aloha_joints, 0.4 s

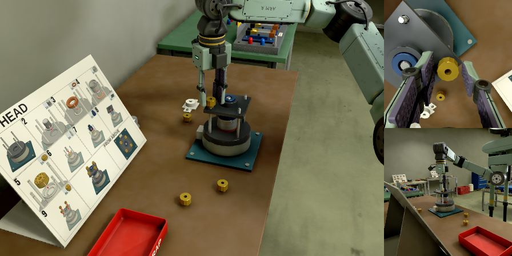R joints 68 113 -77 100 -64 98 79, 683 -106 184, 0 0 -100, 67 74 0, 36. Torso joints 616. Base. Camera 451 713 643, 28 -79 -55, -95 -32 -1
[1.191, 1.978, -1.338, 1.747, -1.123, 1.712, 1.375, 0.30, 0.616, 0.000, 0.000, 0.000]

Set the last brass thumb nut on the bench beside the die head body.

[1.194, 1.979, -1.340, 1.751, -1.123, 1.705, 2.276, 0.30, 0.616, 0.000, 0.000, 0.000]
